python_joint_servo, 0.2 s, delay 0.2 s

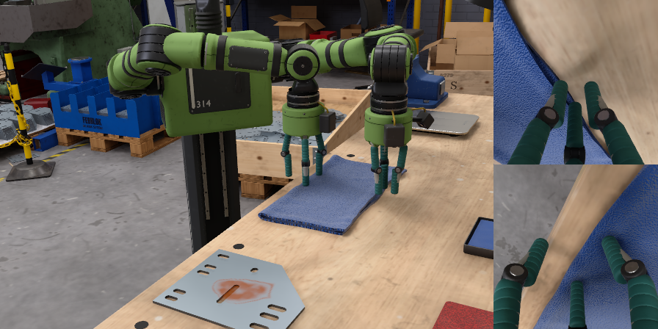R joints 111 -7 -105 71 -64 81 -123, 457 107 899, 0 0 -100, -26 96 0, 58. L joints 103 30 -100 61 102 -93 -15, 593 221 910, 0 0 -100, 71 71 0, 20. Torso joints 601. Camera 1522 -245 1342, -92 20 -35, 23 97 -5
right.servo_j([1.940, -0.120, -1.838, 1.232, -1.121, 1.418, -2.142])
right.gripper.move(0.058)
left.servo_j([1.804, 0.515, -1.741, 1.057, 1.777, -1.627, -0.254])
left.gripper.move(0.020)
torso.move(0.601)

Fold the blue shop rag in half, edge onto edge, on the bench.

right.servo_j([1.939, -0.119, -1.838, 1.237, -1.121, 1.417, -2.139])
left.servo_j([1.778, 0.526, -1.742, 1.083, 1.763, -1.600, -0.239])
